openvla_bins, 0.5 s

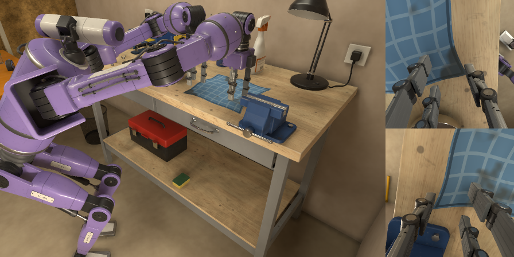R 161 -138 987, 0 83 55, 62 -43 66, 44. L 5 -212 1101, 0 83 55, -62 43 -66, 46. Camera 1397, 0 -84 -55

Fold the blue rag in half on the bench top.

128 141 136 128 128 129 88 128 141 136 128 128 128 92
